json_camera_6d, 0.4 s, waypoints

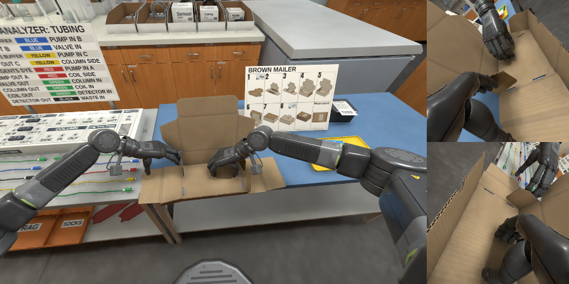R 40 124 675, -1 67 74, -100 -5 3, 59, tips 17 7 124, 21 81 125, 4 82 125, -12 83 122, -27 86 109. L -187 93 651, 12 63 76, -93 35 -14, 96, tips 15 12 123, 21 -101 125, 4 -105 126, -12 -107 122, -28 -103 103. Base. Head -3 46. Camera 1399, 0 -68 -74
{"right": {"position": [0.040, 0.124, 0.675], "rotation": [-0.054, 0.738, -0.673, -0.998, -0.048, 0.028], "gripper": 0.059, "thumb": [0.017, 0.007, 0.124], "index": [0.021, 0.081, 0.125], "middle": [0.004, 0.082, 0.125], "ring": [-0.012, 0.083, 0.122], "little": [-0.027, 0.086, 0.109]}, "left": {"position": [-0.187, 0.093, 0.651], "rotation": [0.357, 0.690, -0.630, -0.926, 0.351, -0.140], "gripper": 0.096, "thumb": [0.015, 0.012, 0.123], "index": [0.021, -0.101, 0.125], "middle": [0.004, -0.105, 0.126], "ring": [-0.012, -0.107, 0.122], "little": [-0.028, -0.103, 0.103]}, "base": [0.000, 0.000, 0.000], "head": [-0.050, 0.801]}

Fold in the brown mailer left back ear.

{"right": {"position": [0.042, 0.134, 0.682], "rotation": [-0.055, 0.736, -0.675, -0.998, -0.052, 0.025], "gripper": 0.056, "thumb": [0.015, 0.011, 0.124], "index": [0.020, 0.081, 0.125], "middle": [0.004, 0.082, 0.125], "ring": [-0.012, 0.084, 0.122], "little": [-0.027, 0.086, 0.109]}, "left": {"position": [-0.173, 0.098, 0.646], "rotation": [0.494, 0.654, -0.573, -0.864, 0.445, -0.236], "gripper": 0.096, "thumb": [0.015, 0.013, 0.123], "index": [0.021, -0.106, 0.124], "middle": [0.004, -0.108, 0.125], "ring": [-0.012, -0.106, 0.122], "little": [-0.028, -0.105, 0.102]}, "base": [0.000, 0.000, 0.000], "head": [-0.052, 0.800]}
